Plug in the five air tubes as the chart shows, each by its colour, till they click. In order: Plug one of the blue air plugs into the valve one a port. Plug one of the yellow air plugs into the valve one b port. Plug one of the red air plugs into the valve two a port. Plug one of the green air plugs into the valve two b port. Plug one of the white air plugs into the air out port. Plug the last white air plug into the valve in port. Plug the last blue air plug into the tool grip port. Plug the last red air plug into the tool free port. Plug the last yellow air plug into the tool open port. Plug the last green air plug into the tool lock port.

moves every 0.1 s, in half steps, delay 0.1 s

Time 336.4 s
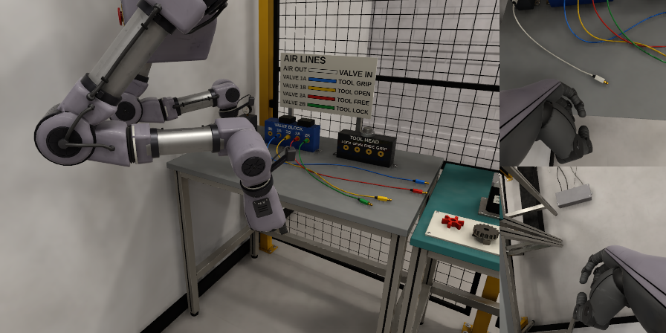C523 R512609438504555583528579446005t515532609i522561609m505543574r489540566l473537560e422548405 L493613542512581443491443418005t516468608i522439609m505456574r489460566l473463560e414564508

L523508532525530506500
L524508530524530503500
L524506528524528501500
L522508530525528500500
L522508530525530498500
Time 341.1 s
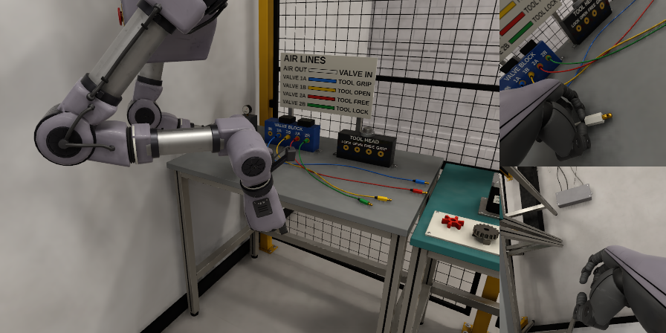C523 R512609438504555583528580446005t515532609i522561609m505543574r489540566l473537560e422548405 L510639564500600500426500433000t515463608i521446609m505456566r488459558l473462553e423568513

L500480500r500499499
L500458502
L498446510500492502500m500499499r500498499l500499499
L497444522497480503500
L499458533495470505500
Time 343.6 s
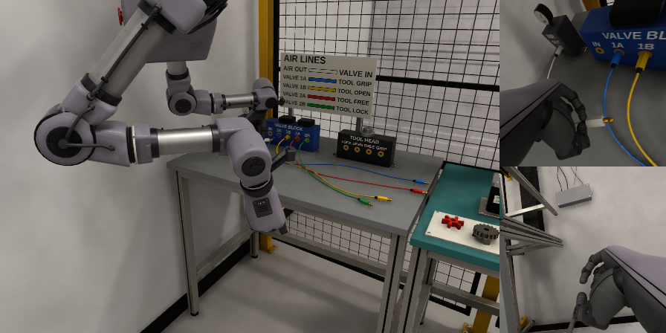C523 R512609438504555583528580446005t515532609i522561609m505543574r489540566l473537560e422548405 L508623606512594469547467418000t514462608i521447610m505455562r488457556l472460551e443566560

L499514547493466496500
L499514539493474496500t502492497i499507496
L500512529497480497500t502491496i499508495
Lt502490495i499509494
L499502504t502494497i499506496
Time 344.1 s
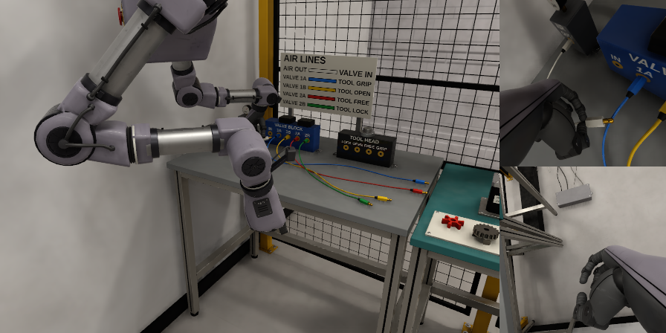C523 R512609438504555583528580446005t515532609i522561609m505543574r489540566l473537560e422548405 L509626616522592468565462434000t514461608i521447610m505455562r488457556l472460551e447562567

L500500500500500500500t502496498i499505497m500500501
Lm500500502r500501502l500501501
L500500502498498500500m500500503
L495504505491490496500l500501501
L491506510483480492500
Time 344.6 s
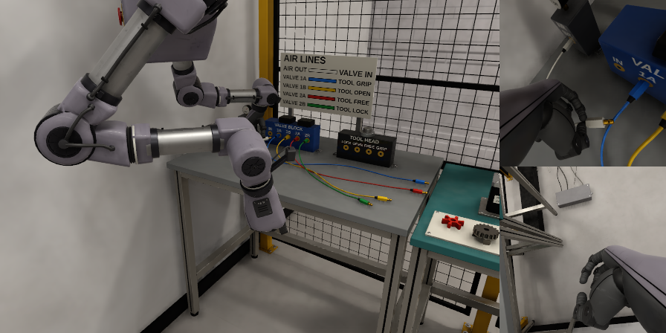C523 R512609438504555583528580446005t515532609i522561609m505543574r489540566l473537560e422548405 L508627616523592467566460436000t514461608i521447610m505455565r488458557l472460552e446562569

L490506516482474490500r500500501l500500501
L492504517480472489500m500501501
L495504513478472489500r500501501l500500501
L497504514480474489500m500501501r500501501
L497502514480474489500m500500502r500501501l500501501
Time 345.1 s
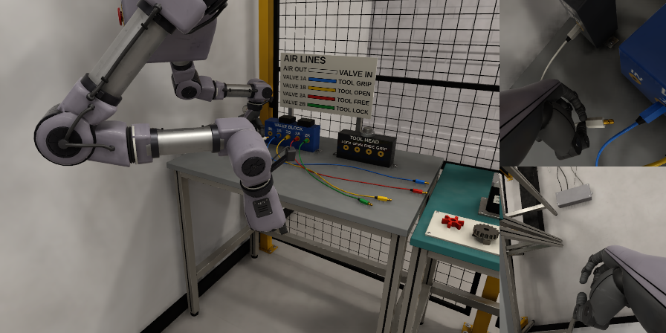C523 R512609438504555583528580446005t515532609i522561609m505543574r489540566l473537560e422548405 L507628620540582459573444461000t514461608i521447610m505456566r488458559l472461553e444556577

L497502512480474489500r500500502l500501502
L499502512480474489500m500500502
L502502511480474489500
L506500512480474489500
L508500510480472489500
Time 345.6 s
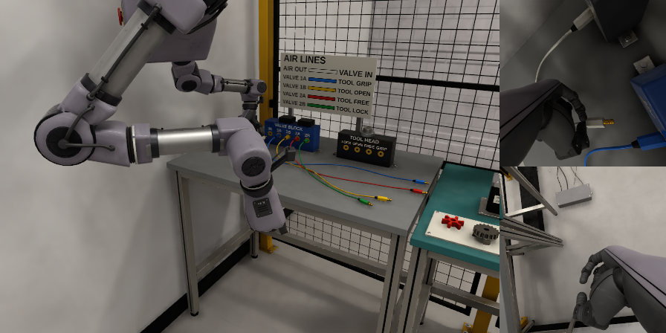C523 R512609438504555583528580446005t515532609i522561609m505543574r489540566l473537560e422548405 L508628623558569457573433490000t514461608i521447610m505456569r488459561l473462555e444551583

L510498510478472489500m500500499r500500499l500500499
L508498508480476489500
L507498506489484493500m500500498
Lr500500499l500499499
hold
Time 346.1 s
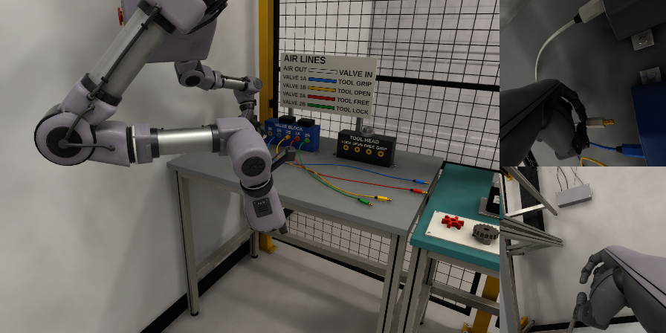C523 R512609438504555583528580446005t515532609i522561609m505543574r489540566l473537560e422548405 L511627625571558461567427515000t514461608i521447610m505456567r488459560l473462554e446549586

hold
L506500510502504498500
L510500519503506497500
L514500522
L514500520
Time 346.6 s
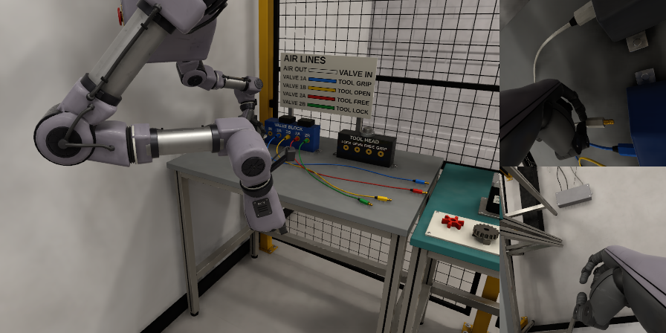C523 R512609438504555583528580446005t515532609i522561609m505543574r489540566l473537560e422548405 L512627627571558460566426512000t514461608i521447610m505456567r488459559l472461553e451548586

L513500515502500500500
L509500512
L506500512
L506500510
L507500506
